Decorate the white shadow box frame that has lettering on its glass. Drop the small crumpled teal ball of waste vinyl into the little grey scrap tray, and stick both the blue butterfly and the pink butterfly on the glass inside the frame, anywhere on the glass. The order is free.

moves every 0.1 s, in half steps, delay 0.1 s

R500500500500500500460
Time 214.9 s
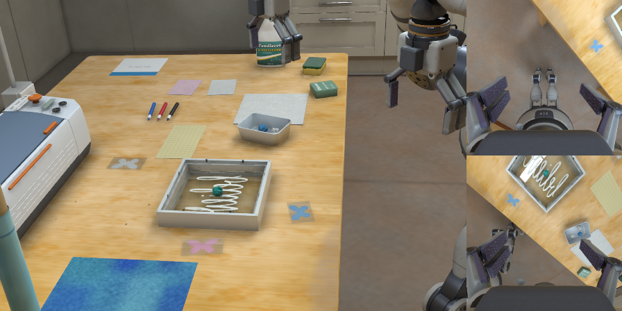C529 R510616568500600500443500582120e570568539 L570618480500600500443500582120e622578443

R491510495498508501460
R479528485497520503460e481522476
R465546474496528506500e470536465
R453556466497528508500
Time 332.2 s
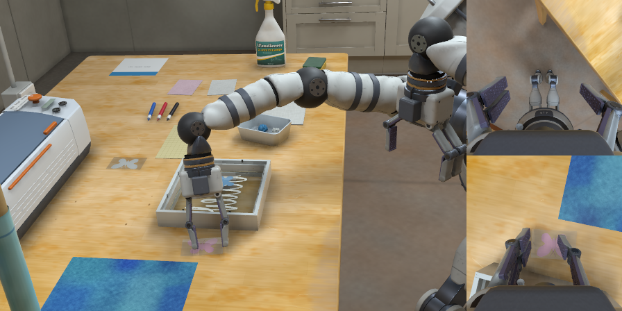C529 R470689499506591460400505495050e528630549 L570640480499600500443499582120e615607437

hold
hold
hold
R487512499501498506500
R486508497500494504500
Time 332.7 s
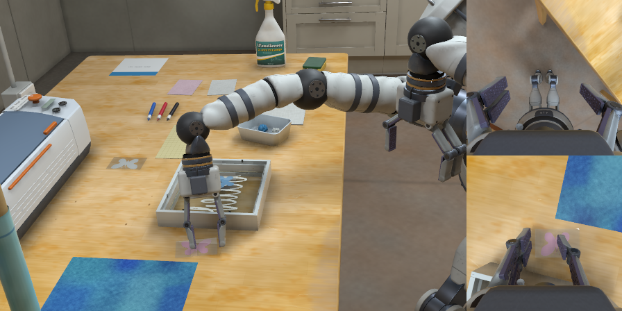C529 R469688499505591460400503495049e528630548 L570640481499600500443500582120e615607437

R483508496
R486508497499494503500
R488508497
R486508497
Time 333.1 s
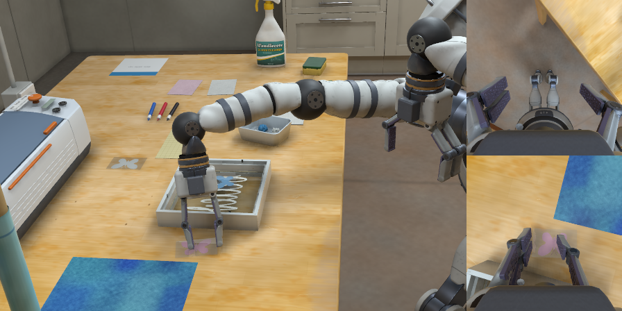C529 R468688499507591460400503491047e527635546 L570640480499600500443500582120e615607437

R484508498e498552481 Le500500500
Re501568476
R487508499
hold
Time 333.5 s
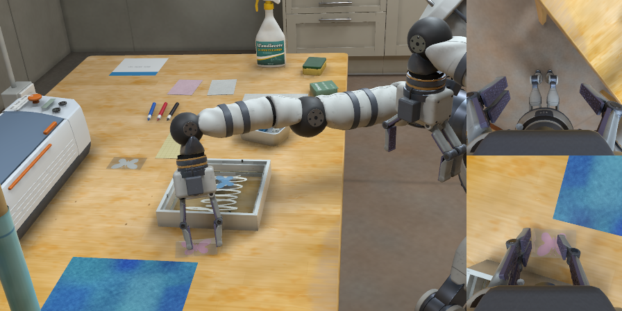C529 R467688499507591460401504491048e527644543 L570640480499600500443500582120e615607437

hold
hold
hold
hold
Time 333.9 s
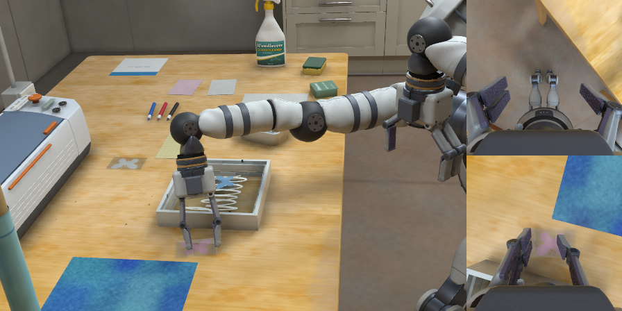C529 R467688499506591460400503491047e527646542 L570640481499600500443500582120e615608437

Re499484507
R496510500500500500514e499480509
R496508500e499468513
R499500498e502450519
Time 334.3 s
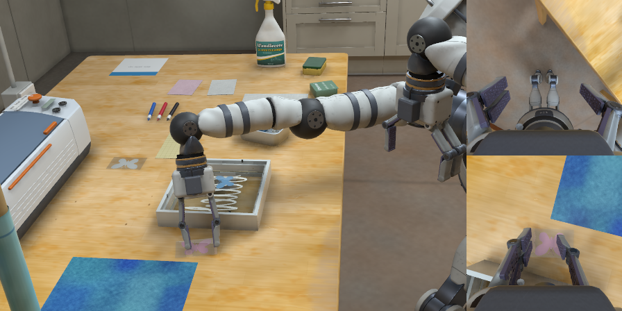C529 R466688499506591460400503491046e527645542 L570640481499600500443500582120e615607437

R506494499e505440522
R511494500501500502503
R514498503501500502489
R509504501
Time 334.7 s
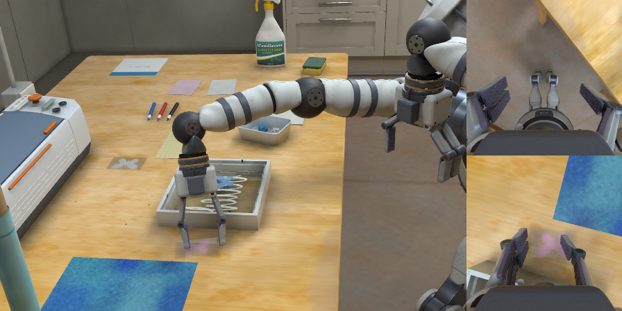C529 R468688499506592460400502491061e527634546 L570640480500600500443500582120e615607437

R502514499
R493514499
R486516497
R481516497
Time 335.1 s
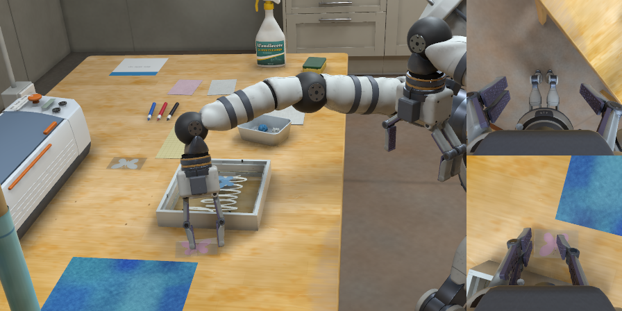C529 R469688499506592460400503491047e528631547 L570640481499600500443500582120e615607437

R480516498499500503500
hold
Re499530492
R484514498
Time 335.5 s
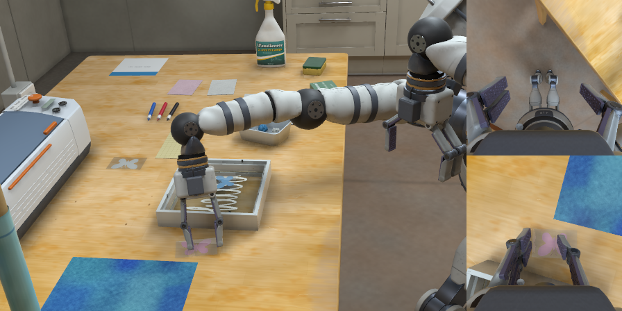C529 R468688499508591460401504491048e527640544 L570640481499600500443500582120e615607437

hold
R488510497
R492508497
R495506498
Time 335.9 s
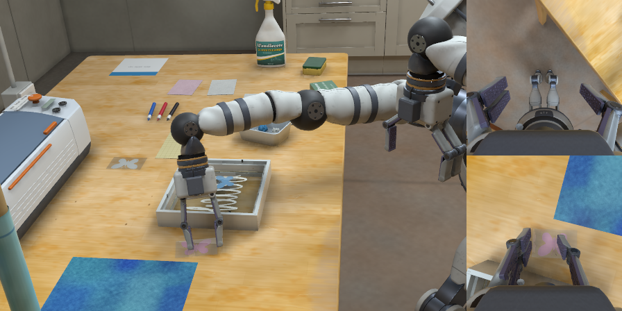C529 R468688499508592460401504491048e527640544 L570640481499600500443500582120e615607437

R499504498
hold
R498502496
hold
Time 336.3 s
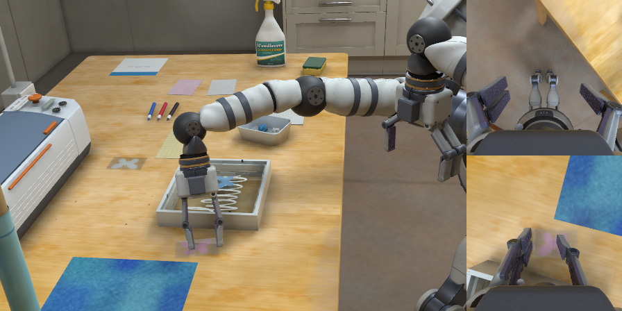C529 R468688499506592460400502491046e527633547 L570640481500600500443500582120e615607437

hold
R499502498
hold
hold
hold
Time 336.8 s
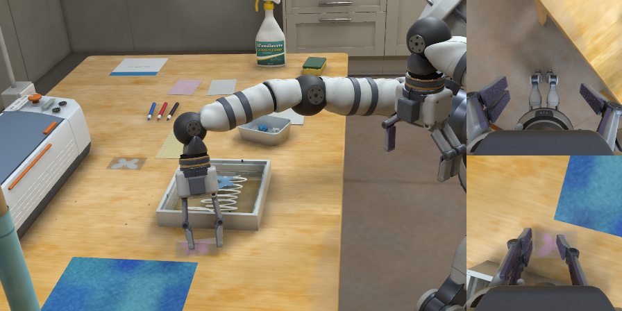C529 R468688499506592460400502491046e527633547 L570640480500600500443500582120e615607437

R500500500
hold
hold
R497498499
R497496499
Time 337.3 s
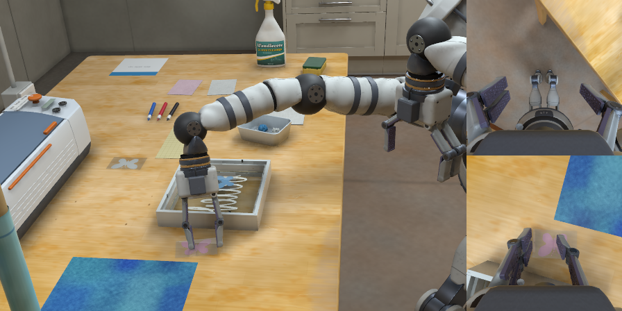C529 R468688499505592460400502491046e528632547 L570640480500600500443500582120e615607437

hold
hold
hold
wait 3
R503498501497500503500
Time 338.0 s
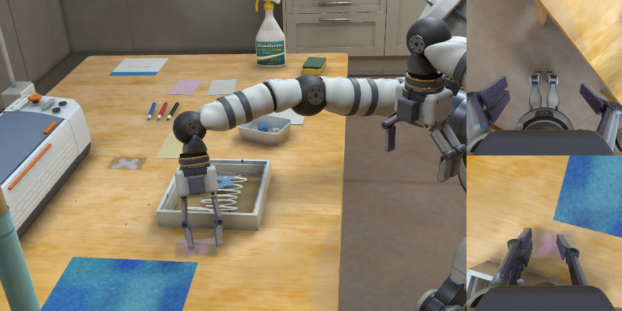C529 R468688499505591460400502491046e527633547 L570640480500600500443500582120e615607437

R506496504494500507500
R509494505495500509500
R509498505496500506500
R505502502497500503500
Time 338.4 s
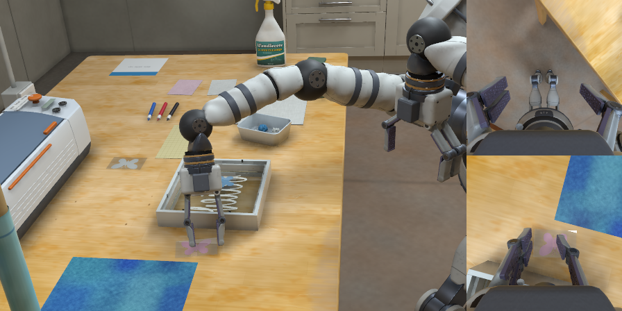C529 R469687499501590457400497491046e529626551 L570640480500600500443500582120e615607437

R500506500
R497512499
R493514499
R488516498
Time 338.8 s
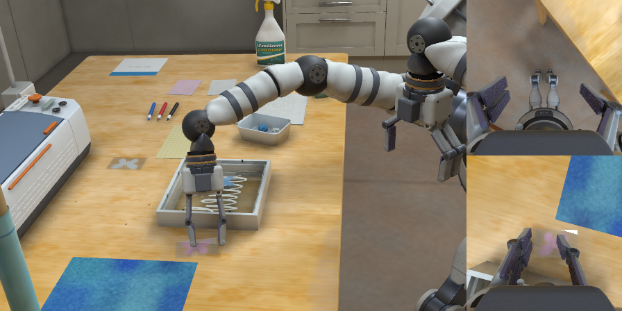C529 R469688499501590456401496491046e529624553 L570640480499600500443500582120e615607437

R486516497
R482516499
R482516499
R482518499
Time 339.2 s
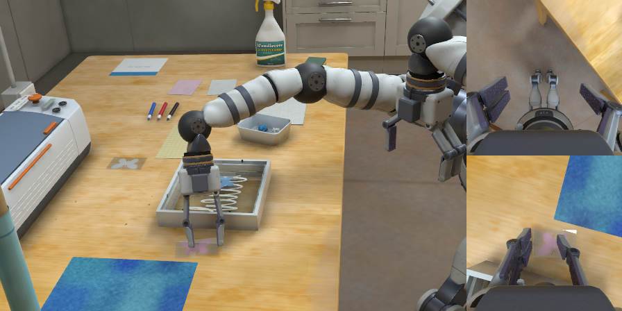C529 R468688499503590456400498491048e528627551 L570640480499600500443500582120e615607437

hold
hold
hold
R482516499
hold
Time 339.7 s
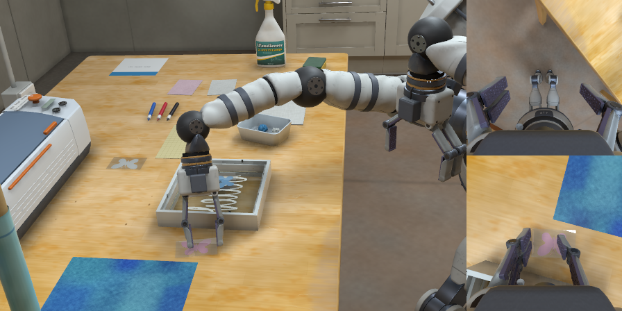C529 R468688499503590457400499491048e528629550 L570640481499600500443500582120e615607437

R487512501
R492508501
R496506502
R500504500
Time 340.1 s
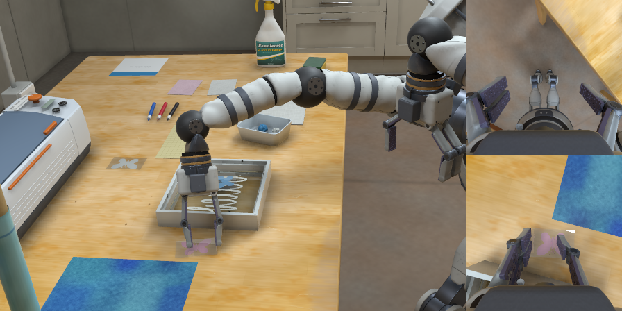C529 R467688499503590456400498491047e528629550 L570640480499600500443500582120e615607437

R499502498
R499502498
hold
R499502498
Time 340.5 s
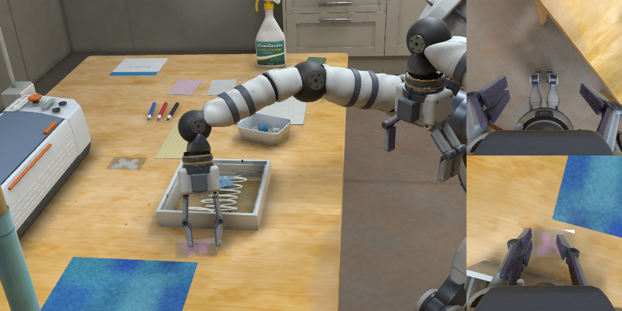C529 R468688499501590457400497491046e528627551 L570640480500600500443500582120e615607437

hold
hold
R502498499497500499500
R506496499497500497500
R509496501498500496500
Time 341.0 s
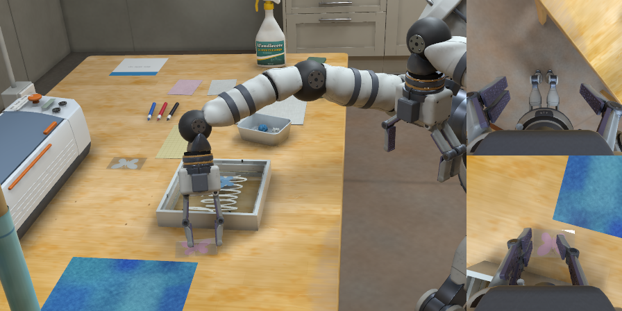C529 R468688499501590456400497491046e528626552 L570640480500600500443500582120e615607437

R510502502498500496500
R505510502498500496500
R501514502
R494514501
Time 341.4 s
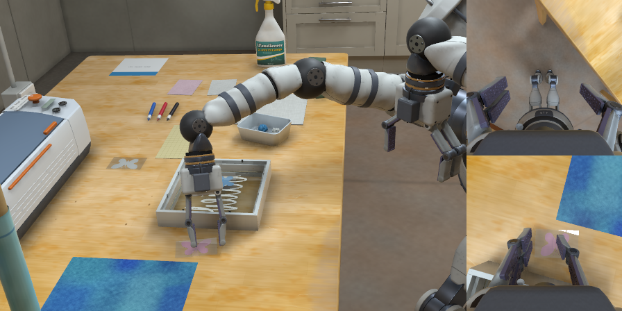C529 R470688499504589455400499491046e528625553 L570640480500600500443500582120e615607437

R487516499
R482518499
R478516499
R478516499
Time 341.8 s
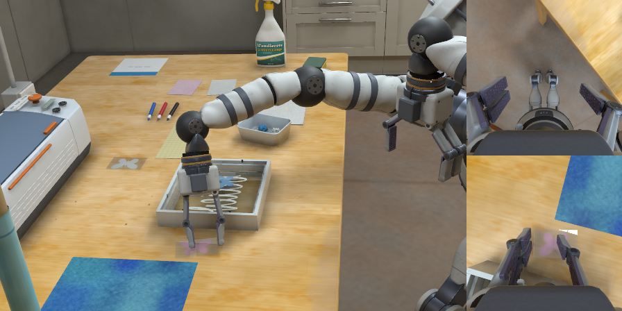C529 R469688499506589455400501490048e527630551 L570640480499600500443500582120e615607437

R478516499
R482516499
R480516500
R482516499501500506507
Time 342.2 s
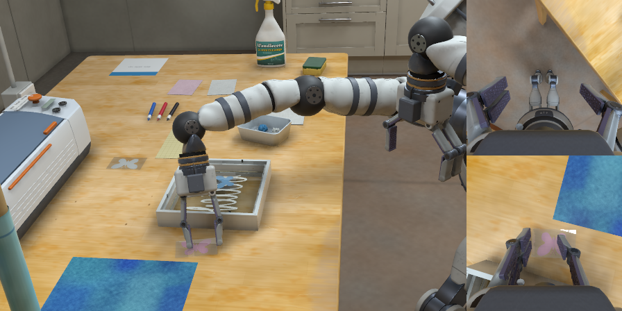C529 R468688499506589455400502490049e527634549 L570640481499600500443499582120e615607437

R487514499
R491510499
R496508500
R497506499
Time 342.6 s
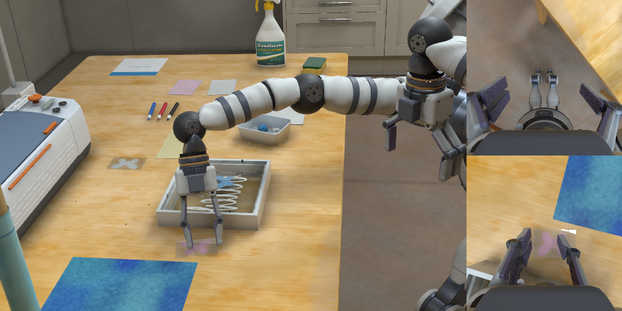C529 R468688499506589455400502491048e527633549 L570640481499600500443500582120e615607437

R497504499500500504500
R497502499
R499502498
hold
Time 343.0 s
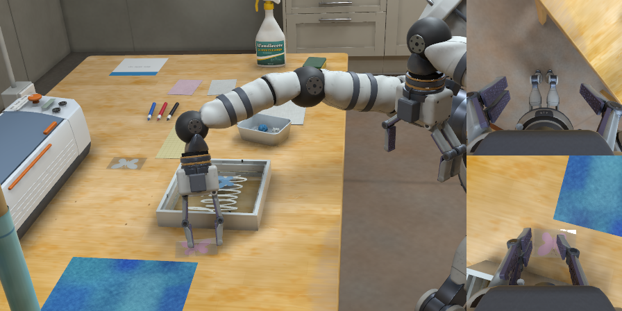C529 R468688499504589455400500491047e527629551 L570640480500600500443500582120e615607437

R497502499499500503515
hold
R497502499500500500500
hold
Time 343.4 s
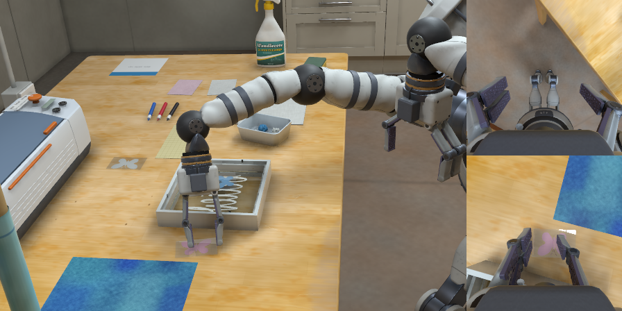C529 R468688499503589455400499491051e528628551 L570640480500600500443500582120e615607437

R500500500500500500487
R500500500
R500500500
hold
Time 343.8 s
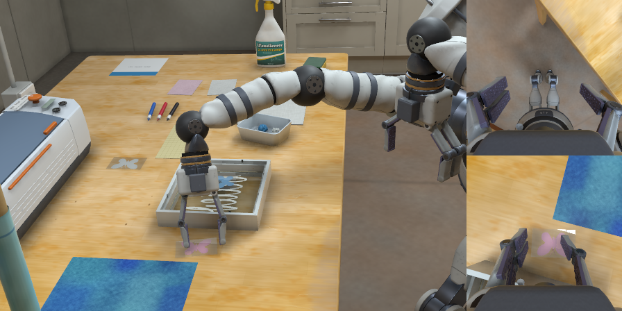C529 R468688499504589455400499491061e527629551 L570640480500600500443500582120e615607437

hold
hold
hold
R497500499
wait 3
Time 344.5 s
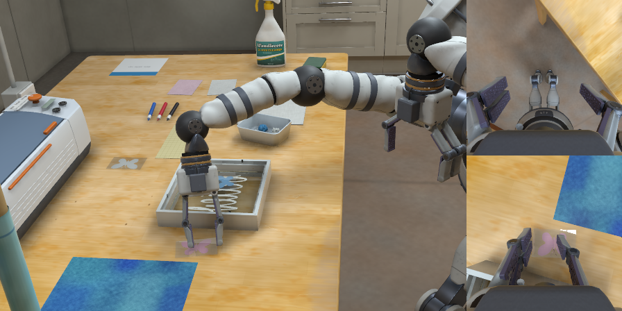C529 R468688499504589455400500491047e528629551 L570640480500600500443500582120e615607437

hold
hold
R497498499
R497496499
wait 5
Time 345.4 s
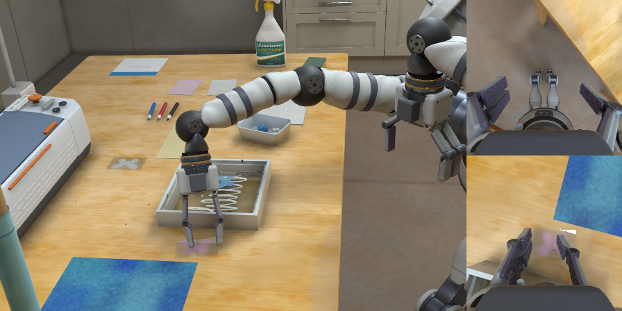C529 R468688499504589455400500491047e528629551 L570640480500600500443500582120e615607437

R496496500
hold
hold
hold
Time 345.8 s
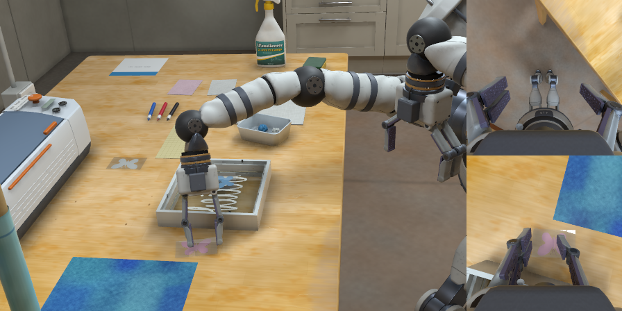C529 R468688499504589455400500491047e527629551 L570640480500600500443500582120e615607437

R496498500
hold
R496496500
hold
R496498500
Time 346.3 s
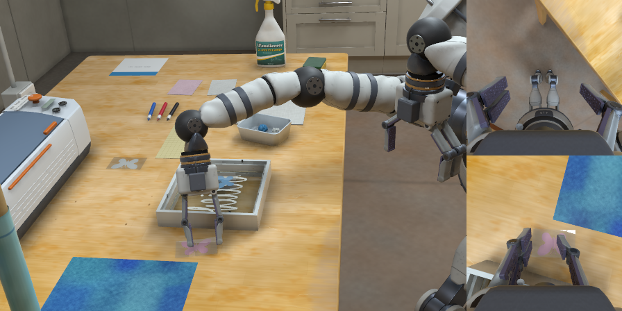C529 R468687499504589455400500491047e527629551 L570640480500600500443500582120e615607437

hold
hold
R497502499499500503500
R497504499500500504500
R500510500500500504500
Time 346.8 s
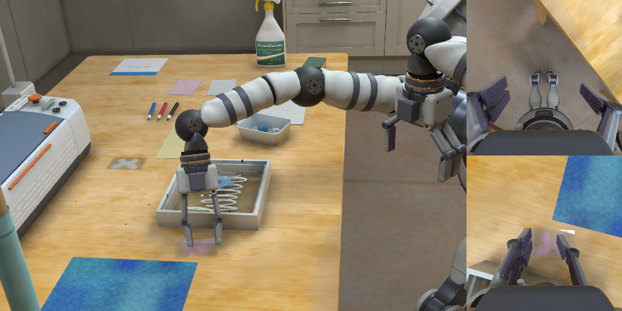C529 R468687499504589455400499491046e528629551 L570640480500600500443500582120e615607437

R497512499500500504500
R495514498
R490516498
R488516498
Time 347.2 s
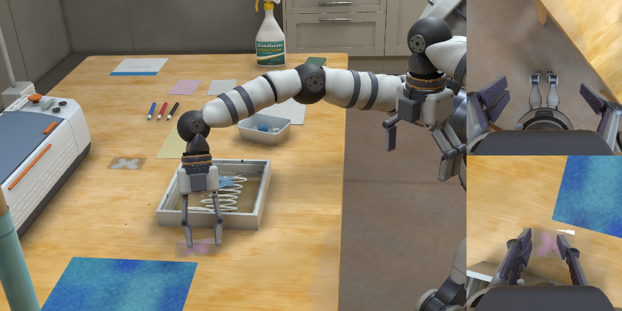C529 R467688499502589455400498491047e528628551 L570640481499600500443500582120e615607437

R485516500
R482516499
R482516499
R484516498
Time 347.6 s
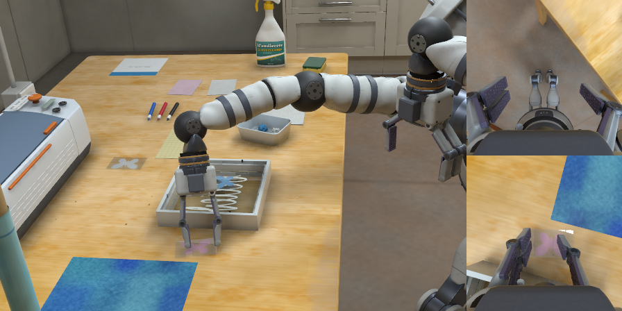C529 R467688499503589455400499491048e527632550 L570640481499600500443500582120e615607437

hold
hold
R496506500
R504498498
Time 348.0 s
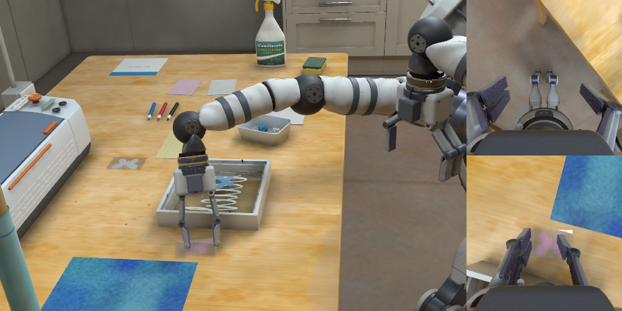C529 R466688499504589455400499491048e527633549 L570640481499600500443500582120e615607437

R506494499499500503500
R507492497
R511494500499500498500
R518498501
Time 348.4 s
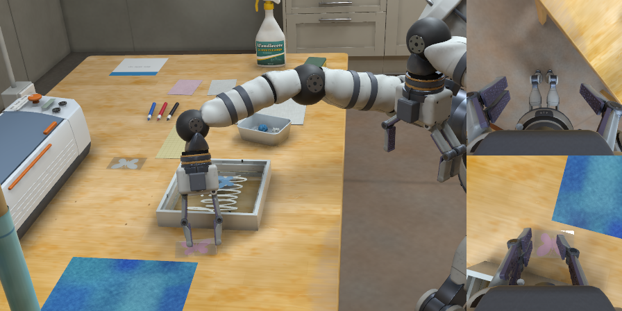C529 R468687499503589455400498491046e528628551 L570640480500600500443500582120e615607437

R514504503
R505506502
R499510503
R496512502
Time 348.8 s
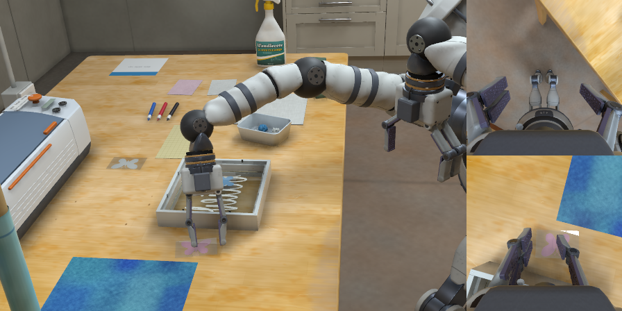C529 R470688499503589455400499491046e529625553 L570640480500600500443500582120e615607437

R494514501
R488516498
R484516498
R482514499
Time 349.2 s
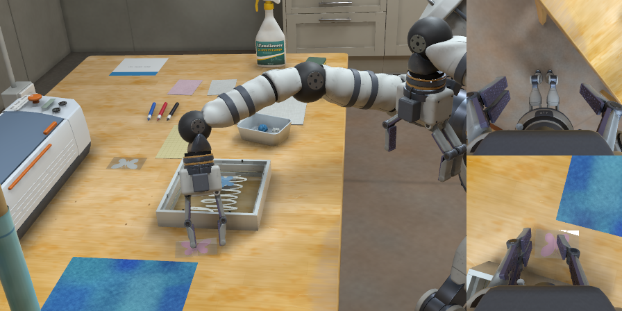C529 R469688499505589455400501491048e528627552 L570640481499600500443500582120e615607437

R482514499
R484514498
R484514498
hold
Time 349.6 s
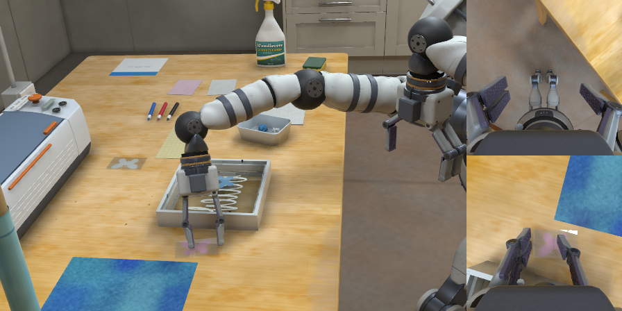C529 R468688499505589455400501491048e527631550 L570640480499600500443500582120e615607437

hold
R488514498
R487514499
R488512498
R491510499
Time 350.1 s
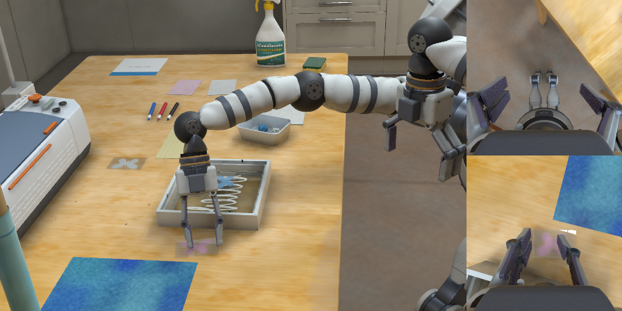C529 R468688499505589455400501491048e527632550 L570640480499600500443500582120e615607437

R493508499
R495506498
R497504499
R499502498
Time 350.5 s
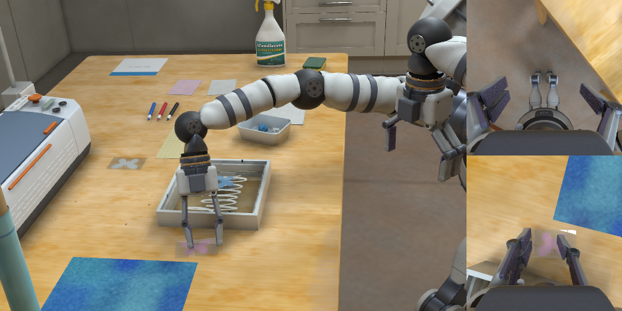C529 R468688499505589455400501491047e527630550 L570640480499600500443500582120e615607437

R500502500
hold
R500500500
hold
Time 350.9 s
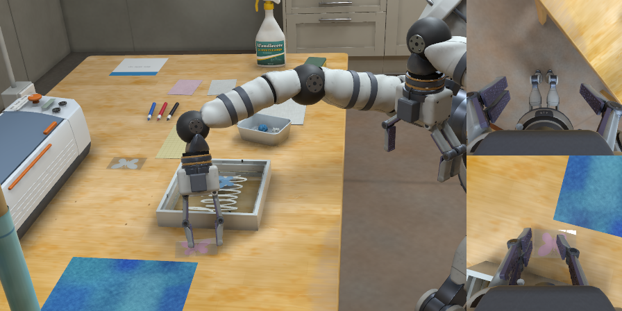C529 R468688499504589455400499491046e528628552 L570640480500600500443500582120e615607437

hold
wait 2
R498498501
hold
R499498498
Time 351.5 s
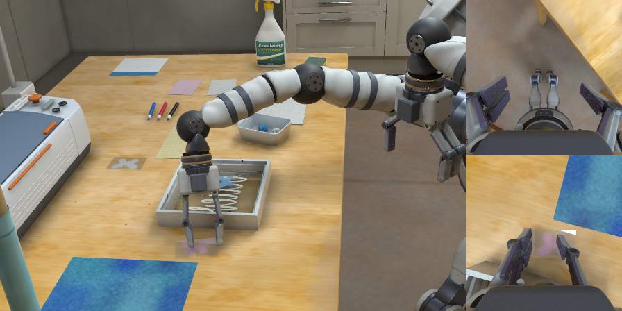C529 R468688499503589455400499491046e528628552 L570640480500600500443500582120e615607437

R499500498
hold
hold
hold
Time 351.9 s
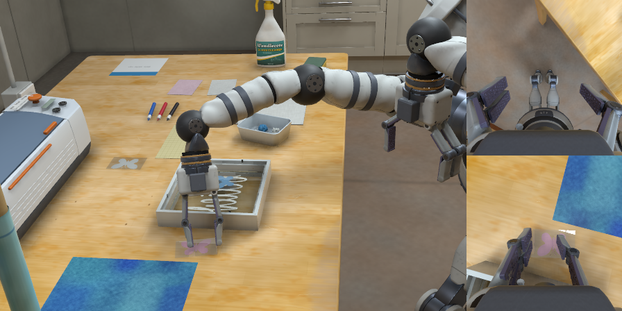C529 R468688499503589455400499491046e528628551 L570640480500600500443500582120e615607437

R502498499501500502500
R506496499500500504500
R512496502500500504500
R514500503
R508508503
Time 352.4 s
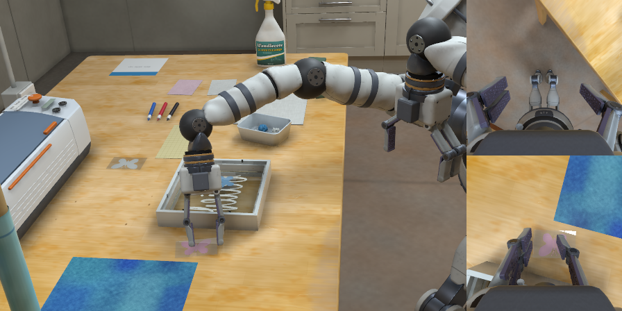C529 R469687499501589455400497491046e529625553 L570640480500600500443500582120e615607437

R503516501
R494516501
R487518499
R482518499
